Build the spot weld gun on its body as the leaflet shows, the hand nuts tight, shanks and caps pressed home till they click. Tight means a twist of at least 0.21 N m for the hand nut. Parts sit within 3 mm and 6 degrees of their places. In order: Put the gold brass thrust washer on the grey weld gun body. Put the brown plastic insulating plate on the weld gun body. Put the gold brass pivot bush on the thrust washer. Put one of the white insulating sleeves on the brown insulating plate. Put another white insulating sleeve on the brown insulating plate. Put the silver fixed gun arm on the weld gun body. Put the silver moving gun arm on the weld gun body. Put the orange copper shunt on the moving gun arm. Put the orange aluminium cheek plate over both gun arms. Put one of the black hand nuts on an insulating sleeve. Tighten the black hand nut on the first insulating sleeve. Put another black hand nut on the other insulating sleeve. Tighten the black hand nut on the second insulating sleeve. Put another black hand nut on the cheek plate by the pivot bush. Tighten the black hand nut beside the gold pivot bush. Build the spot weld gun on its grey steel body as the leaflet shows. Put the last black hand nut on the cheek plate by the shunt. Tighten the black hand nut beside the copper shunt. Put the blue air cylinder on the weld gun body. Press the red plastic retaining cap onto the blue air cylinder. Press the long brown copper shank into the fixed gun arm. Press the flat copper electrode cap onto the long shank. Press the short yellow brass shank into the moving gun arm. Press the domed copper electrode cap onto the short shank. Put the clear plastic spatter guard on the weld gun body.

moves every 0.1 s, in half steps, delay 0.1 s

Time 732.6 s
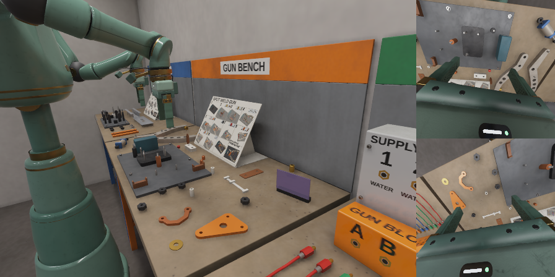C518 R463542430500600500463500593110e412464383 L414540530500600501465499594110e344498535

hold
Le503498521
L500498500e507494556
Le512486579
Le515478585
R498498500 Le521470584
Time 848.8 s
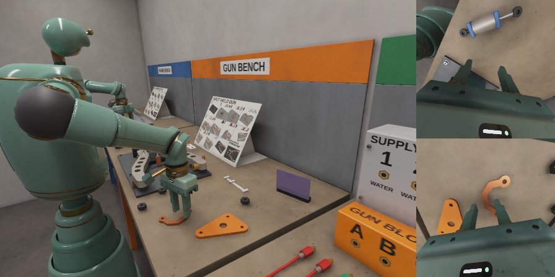C518 R472604400499600500424500566038e429516352 L375580579512599494557498582059e299516597

R498520500
R500512500
R500506500
hold
hold
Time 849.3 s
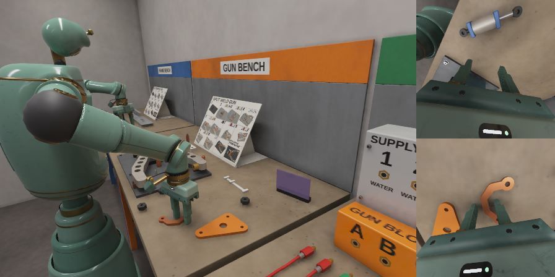C518 R472609400499600500424500565038e430518353 L375580579512599494557498582059e299516597

R498500500500500500462
hold
hold
hold
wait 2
R498472502
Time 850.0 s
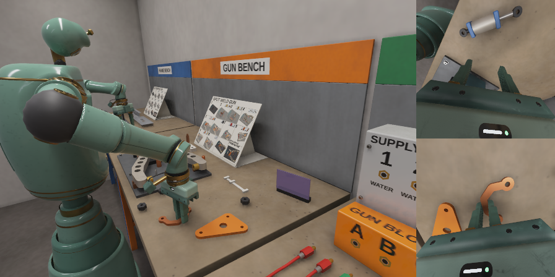C518 R472610400499600500424500565013e430518353 L375580579512599494557498582059e299516597

R497440506
R497416522500498500500
R492408539
R486418563500496500500
R481434580500494500500
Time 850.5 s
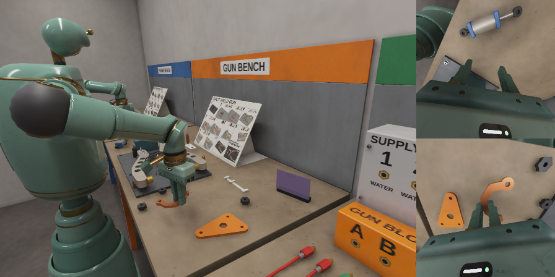C518 R471591405500600499424500564013e428514351 L375580579512599494557498582059e299516597

R477452594500494502500
R476468600500496502500
R476478603500496500500e574538556
R477484608502494500500
R477486610502494500500
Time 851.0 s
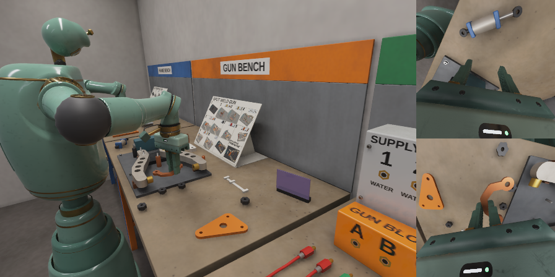C518 R464581431500600499421501561013e445523364 L375580579512599494557498582059e299516597

R477492610502494500500
R479492608500494500500
R481492608500494500500
R479494606
R478494604502496500500
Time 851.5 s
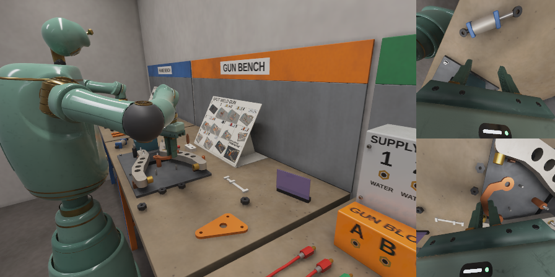C518 R459580460500600498417501556013e463530392 L375580579512599494557498582059e299516597

R478494604502494500500
R478498602502494500500
R476504602502496500500
R475512597
R481524570502498498500e497526570
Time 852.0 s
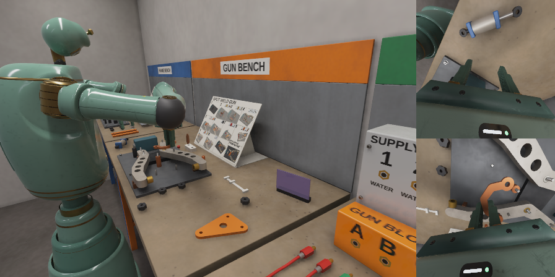C518 R452580488500600498415500553013e468530421 L375580579512599494557498582059e299516597

R492532539
R500536512 L500498498
R502532500
R500520498
hold
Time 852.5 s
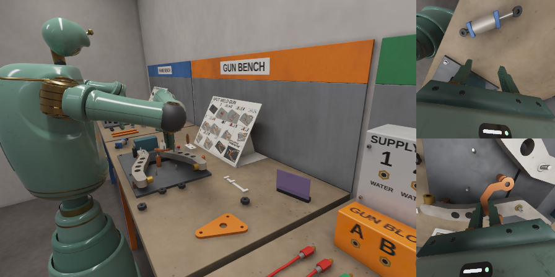C518 R451588496500600499415501553013e467537425 L375580579512599494557498582059e299516597

hold
hold
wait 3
R498498500500500502500
R500498500500502502500
R500500500500502502500
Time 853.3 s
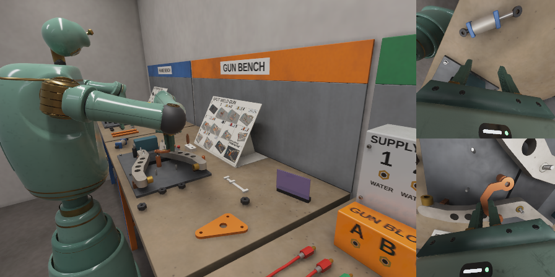C518 R451589496499600499415500553013e467537425 L375580579512599494557498582059e299516597

hold
R498502500
R500506500
R500508500
R498508498
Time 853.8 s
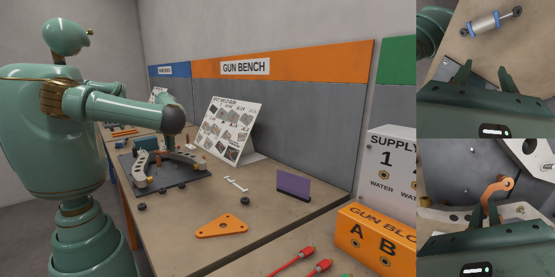C518 R451590496499600499415500553013e467538425 L375580579512599494557498582059e299516597

R498508498
R500510500
R500510500
R500508500
R500508500
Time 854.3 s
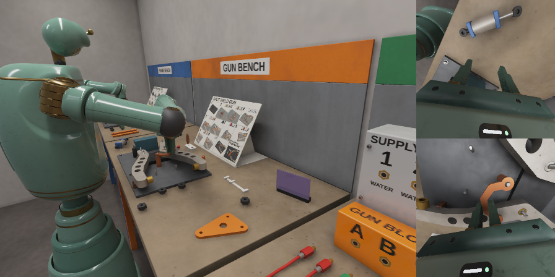C518 R451593496499600499415500553013e466540425 L375580579512599494557498582059e299516597

R500508500
R498506500
hold
R500502500
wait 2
R500498500
hold
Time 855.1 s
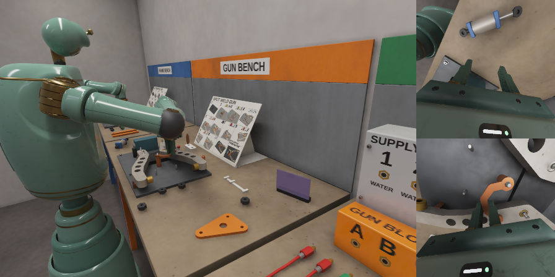C518 R451594496499600499415499553013e466541425 L375580579512599494557498582059e299516597

hold
hold
R498500500500500500514
R500500500500500500511
hold
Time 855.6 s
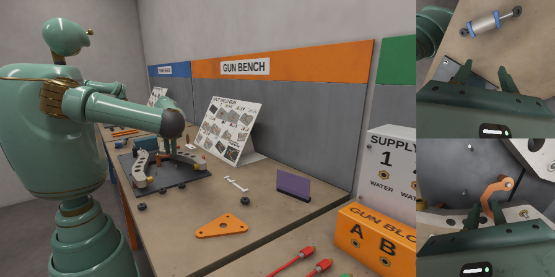C518 R451594496499600499415500553025e466541425 L375580579512599494557498582059e299516597

hold
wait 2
R498472498
R504448490500500500540
R528448464500504500540
R555466436500510500540
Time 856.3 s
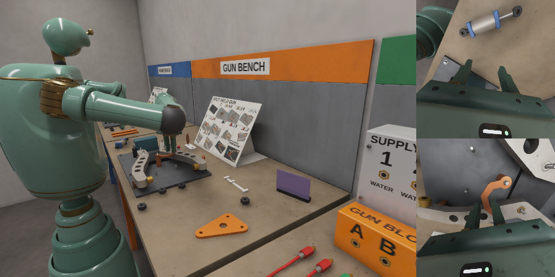C518 R452587495499600499415500553041e468535422 L375580579512599494557498582059e299516597

R569482422500516500540
R571494420500522500540e491496416
R570502418498524500514
R568506416498526500500
R566506415500528500500
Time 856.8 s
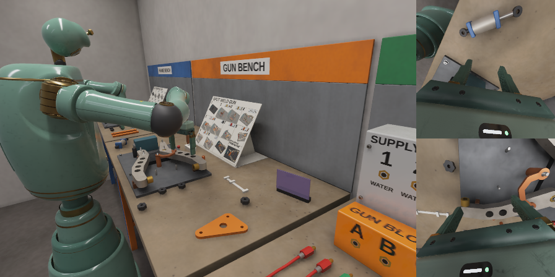C518 R470585474499600499426500568108e465532399 L375580579512599494557498582059e299516597

R562508413500526500500
R561510408498526498500
R560510404498526498500
R556508403500526500500
R552504403500528500500
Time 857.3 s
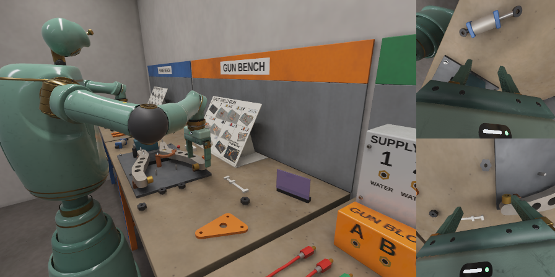C518 R487587449499600500445500584108e458530381 L375580579512599494557498582059e299516597

R544506402498528500500
R540508401498526498500
R535508396500526498500
R529506393500526500500
R525508393500526500500
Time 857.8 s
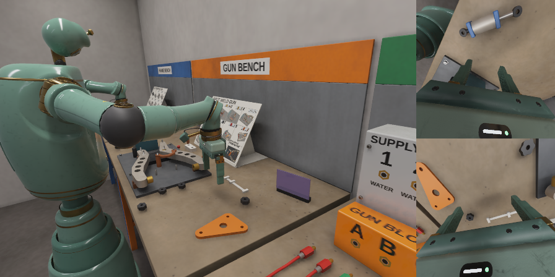C518 R498589425499600500466500594108e450527370 L375580579512599494557498582059e299516597

R525512393500526498500
R526518397498522498500
R525524405498516500500
R519532432
R510538461500504500500
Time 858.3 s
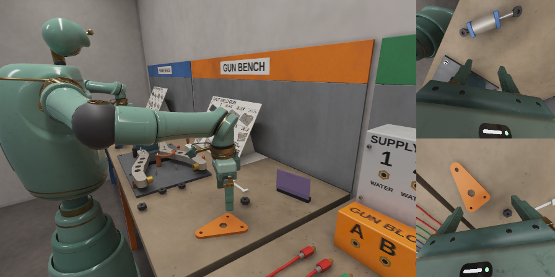C518 R506594395499600500487500599108e443525362 L375580579512599494557498582059e299516597

R504540485
R501536496
R500520502
hold
hold
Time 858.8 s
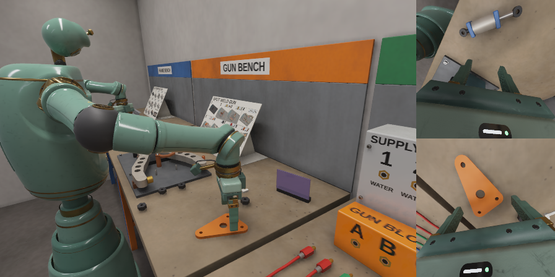C518 R507602392499600500488500599108e443527363 L375580579512599494557498582059e299516597

hold
hold
R502520500
R502538500500498498500
R502536500
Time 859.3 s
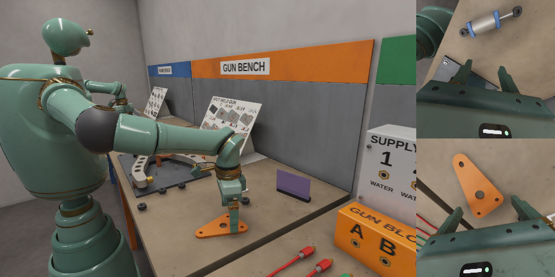C518 R507605392499600500488500599108e444527363 L375580579512599494557498582059e299516597

R500522500
R498510502
hold
hold
hold
R500498498500500500460
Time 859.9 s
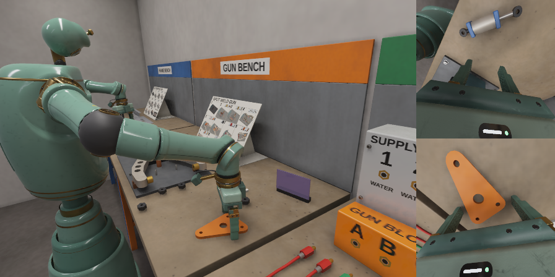C518 R507610392500600500487500599108e444529364 L375580579512599494557498582059e299516597

R500498500500500500460
R500498500500500500460
R500500500500500500490
R500500500500500500490
R500500500500500500490
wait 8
R490478511
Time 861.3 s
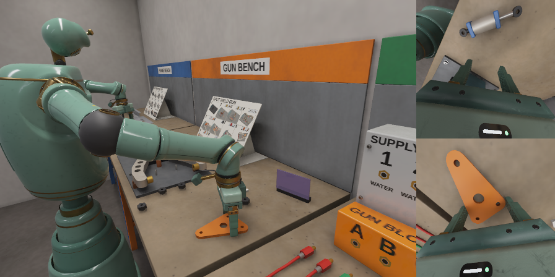C518 R507609392500600500487500599084e444529364 L375580579512599494557498582059e299516597

R480458525500494500500
R462452551500482500500
R446458573500468502500
R438468585500450502500
R437474589500436502500
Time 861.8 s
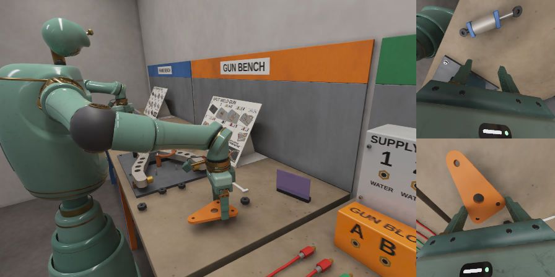C518 R498600404500600500470501595084e442526362 L375580579512599494557498582059e299516597

R433478589500430502500
R431480588500426502500
R431480588500424500500
R433480589500426500500
R433482591500426502500e535516538
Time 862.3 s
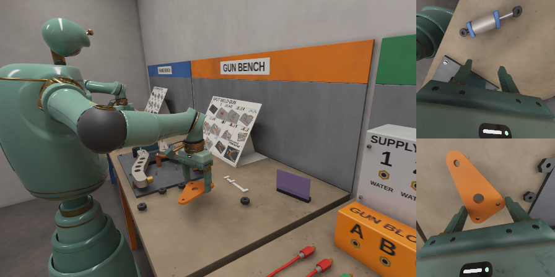C518 R480595428501600499417501556084e446529366 L375580579512599494557498582059e299516597

R433484591500426502500
R431480588500426502500
R432478586500426502500
R436478587502426500500
R438480587502426500500
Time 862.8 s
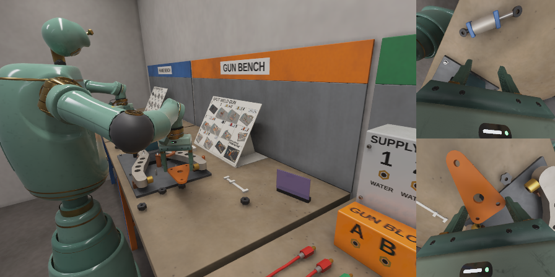C518 R462590452501600499400500490084e457534382 L375580579512599494557498582059e299516597

R436480587500428502500
R434480587500428500500
R433480589500426500500
R433480589500426500500
R433482589500428500500
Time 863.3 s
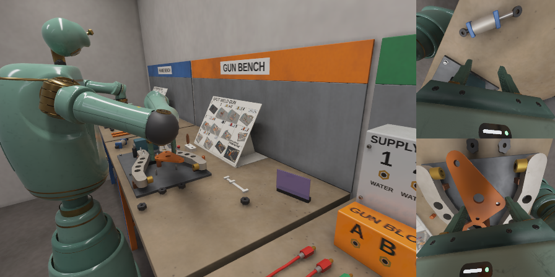C518 R445585474501600499425500434084e465537404 L375580579512599494557498582059e299516597

R432482586502428500500e502512618
R432482584502430502500e492514614
R434484583502436500500e482510613
R436490583502448500500e475506609
R439498581502464500500e468508600
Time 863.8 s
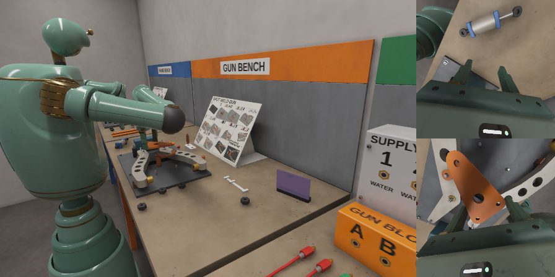C518 R425581499501600499487500401084e463540442 L375580579512599494557498582059e299516597

R456512560502482500500e469518568
R474526534502494500500
R490534513
R498532502
R500520498
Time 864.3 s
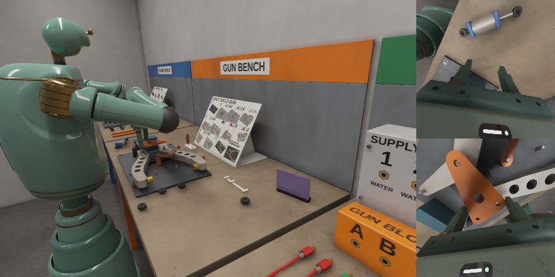C518 R416587510500600500500500400084e457546451 L375580579512599494557498582059e299516597

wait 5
R500498500
hold
hold
hold
R500500500500498498500
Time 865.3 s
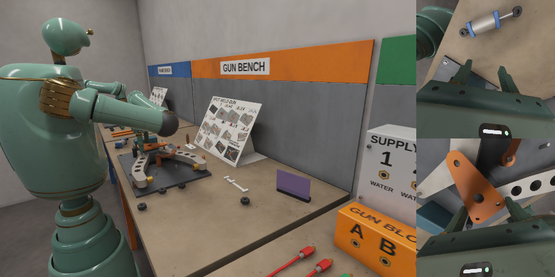C518 R416588510500600500500500400084e457547451 L375580579512599494557498582059e299516597

R500500502
R500502502
R500502502
R498506500
R498508500
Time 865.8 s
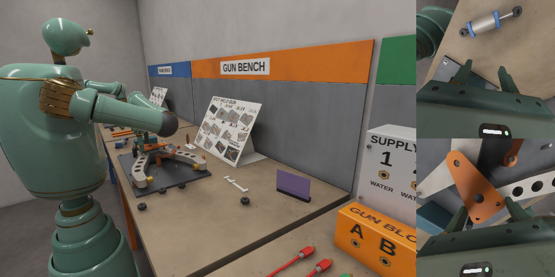C518 R416589511501600500501500400084e457547451 L375580579512599494557498582059e299516597

R498508500
R500508500
R500510500
R500510500
R500510500
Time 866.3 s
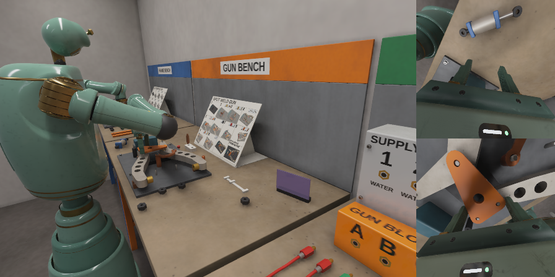C518 R416592510501600500501500400084e456550451 L375580579512599494557498582059e299516597

R500508500
R500508500
R500508500e492516497
R500506500e494514497
hold
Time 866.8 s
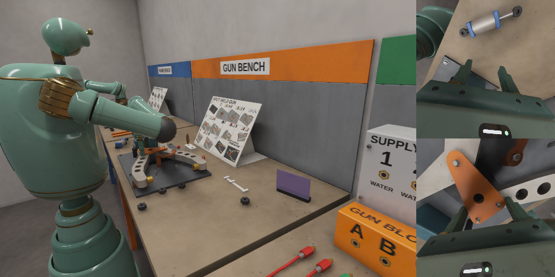C518 R416594510501600500501500400084e455552450 L375580579512599494557498582059e299516597

hold
hold
R500498500
hold
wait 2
R500500500500500500514
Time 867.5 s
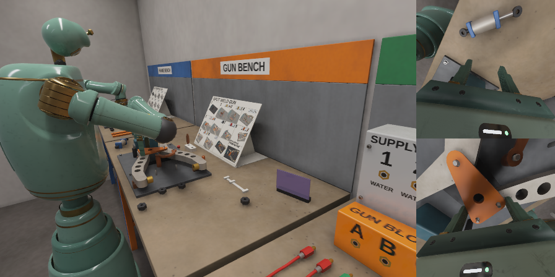C518 R416594510501600500501500400084e455552450 L375580579512599494557498582059e299516597

R500500500500500500511
hold
hold
hold
hold
R498478500
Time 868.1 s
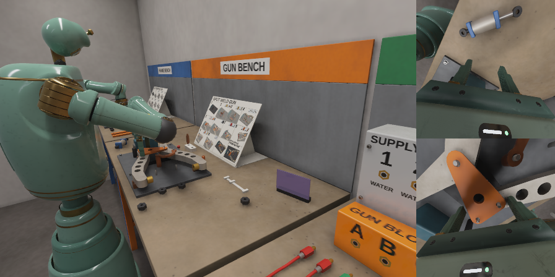C518 R416594511501600500501500400095e455552450 L375580579512599494557498582059e299516597

R503456496
R519444481
R540444462500504500500
R564462443500512500500e535472431
R578484431500518500460e529492407
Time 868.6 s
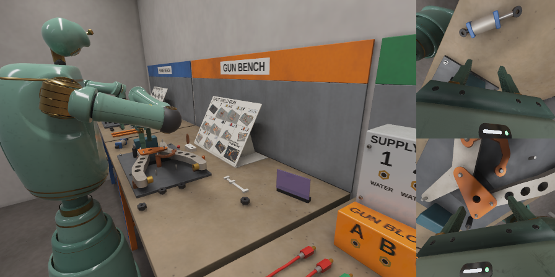C518 R424582504501600501497501400095e462542443 L375580579512599494557498582059e299516597

R582500428498522502460e522500398
R582504428498526502460e514498397
R582508426498530500500e506498396
R583510424500530498500e496502398
R581510424500530500465e491500403
